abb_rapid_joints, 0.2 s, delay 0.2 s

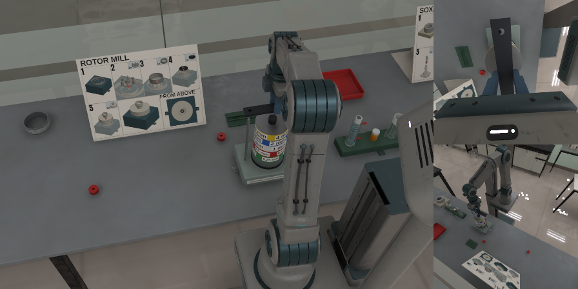R joints 95 8 -6 108 1 63 -102, -17 -416 305, 0 0 -100, -1 100 0, 29. Torso joints 529. Base. Camera 333 424 1238, -12 -61 -78, -98 20 0
MoveAbsJ [94.7,8.4,-6.2,108.1,0.9,63.5,-101.9], vmax, fine, tool0;
g_MoveTo 29.0;
Set_torso [529.4];
Set_base [0.0,0.0,0.0];

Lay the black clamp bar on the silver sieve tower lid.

MoveAbsJ [94.6,9.4,-6.3,108.2,1.1,62.4,-101.8], vmax, fine, tool0;
g_MoveTo 19.0;
